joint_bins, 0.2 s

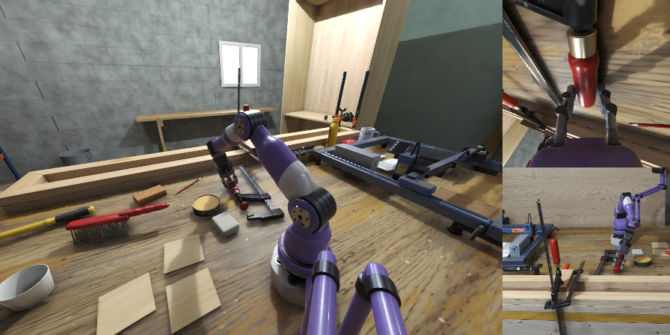R joints 31 48 81 29 34 -4, 322 -316 28, -2 -45 -89, 73 60 -32, 33. Camera 28 312 438, 27 -86 -43, -95 -30 0

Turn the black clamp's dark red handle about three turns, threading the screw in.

99 167 84 205 135 85 73
